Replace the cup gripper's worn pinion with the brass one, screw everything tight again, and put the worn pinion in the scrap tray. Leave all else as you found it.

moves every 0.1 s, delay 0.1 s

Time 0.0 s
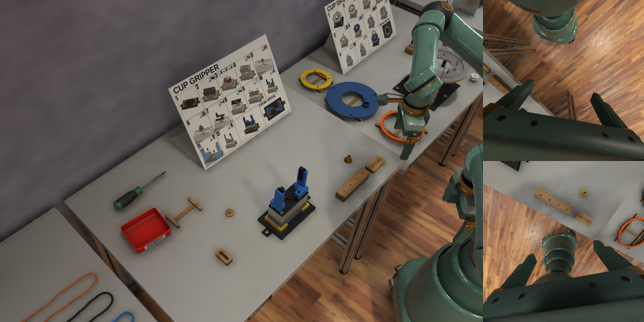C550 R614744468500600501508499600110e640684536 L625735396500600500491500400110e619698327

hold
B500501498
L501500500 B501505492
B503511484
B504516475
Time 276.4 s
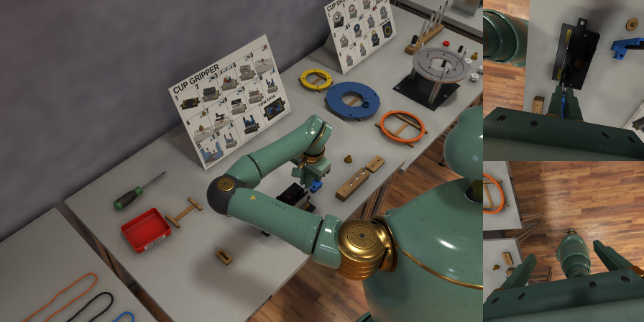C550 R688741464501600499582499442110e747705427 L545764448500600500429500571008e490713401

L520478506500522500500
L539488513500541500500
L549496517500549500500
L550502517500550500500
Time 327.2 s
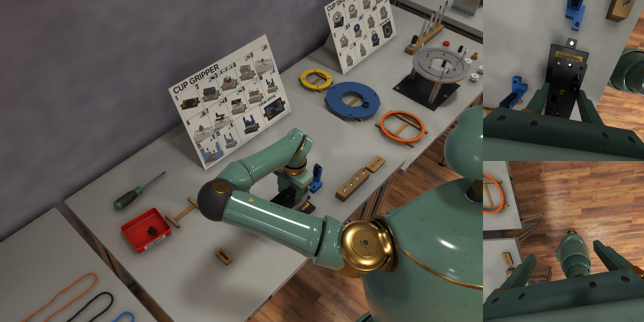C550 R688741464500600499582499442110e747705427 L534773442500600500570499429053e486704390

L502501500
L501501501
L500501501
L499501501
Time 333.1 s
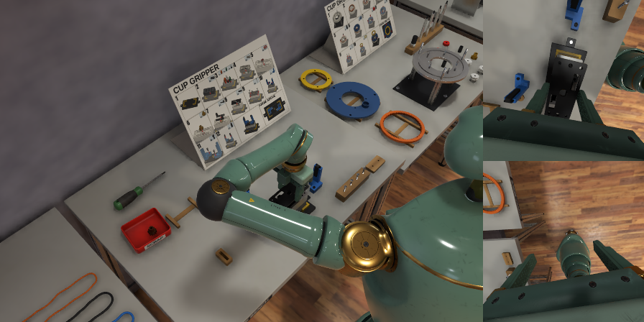C550 R688741464500600499582499442110e747705427 L533769441500600499570499429053e486702389

L500504499
hold
hold
hold
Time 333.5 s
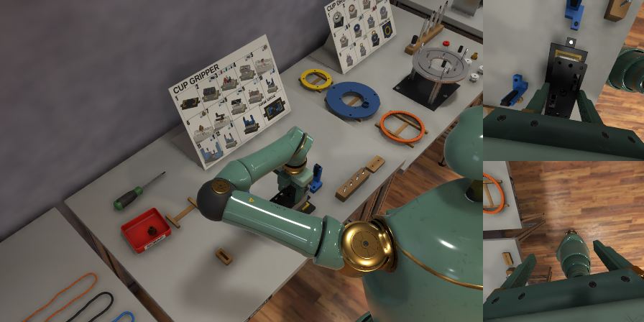C550 R688741464500600499582499442110e747705427 L533771441500600499570499429053e486703389

L500501500
L500502500
L500504499
L500506499
L500505500
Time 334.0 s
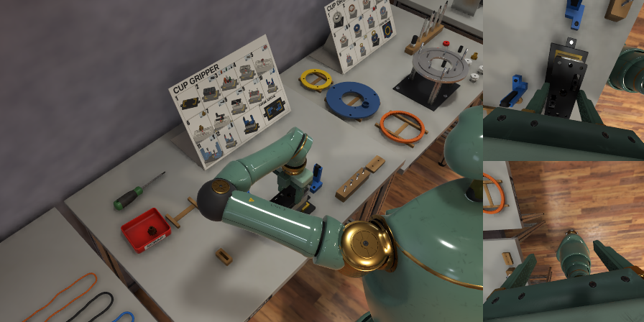C550 R688741464500600499582499442110e747705427 L533772441500600499570499429053e486703389

L500503500
hold
hold
hold
hold
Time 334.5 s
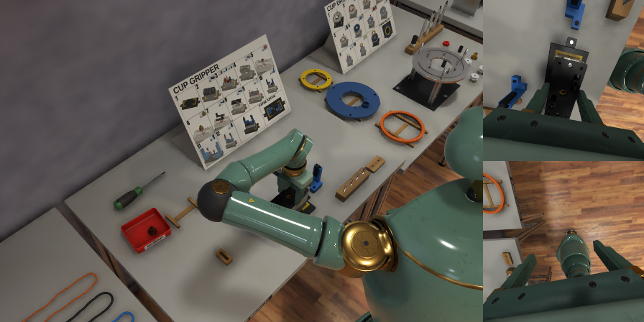C550 R688741464500600499582499442110e747705427 L533773441500600500570499429053e486704389

L500502500
L499502499
hold
L499502498
L500501498
L501501499
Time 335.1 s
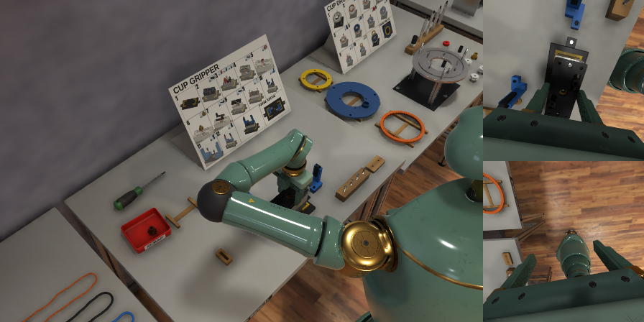C550 R688741464500600499582499442110e747705427 L533773441500600500570500429053e485704389

L501501500
L501501501
hold
L500502501
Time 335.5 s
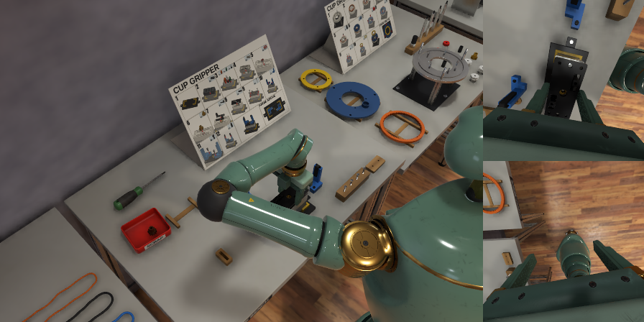C550 R688741464500600499582499442110e747705427 L534773441500600499570499429053e486704390

L500502501
L499502501
hold
L499502500
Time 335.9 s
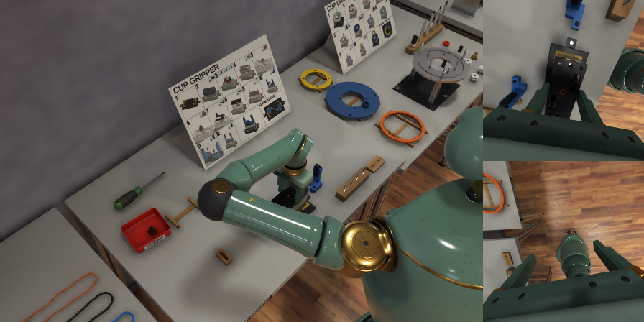C550 R688741464500600499582499442110e747705427 L534773441500600499570499429053e486704390

L499499498
L500499498
L501499499
L501500499
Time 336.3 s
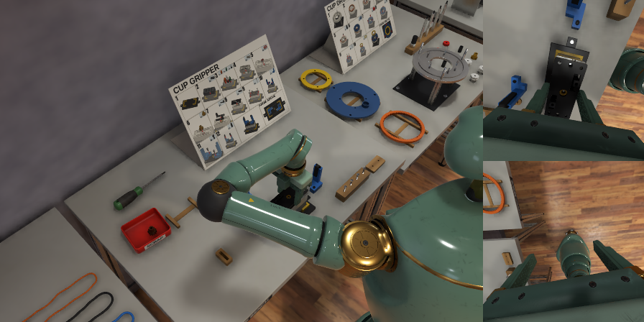C550 R688741464500600499582499442110e747705427 L533773441500600499570499429053e486704389

L500501499
hold
hold
hold
